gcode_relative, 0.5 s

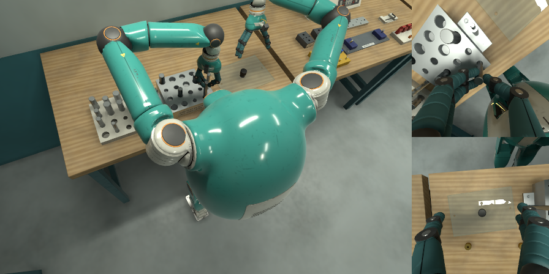R 371 -273 1048, -34 1 -94, 2 100 0, 126, tips 0 -75 146, 12 74 147, -12 74 147. L 301 -22 1013, 0 0 -100, -70 -71 0, 4, tips 0 12 144, 12 -10 146, -12 -10 146. Base. Camera -236 296 1771, 37 -25 -89, -41 -91 8

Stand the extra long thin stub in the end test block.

T2 G91 G1 X-0.9 Y-0.3 Z-31.8 A0.0 B0.0 C0.0 S0.0
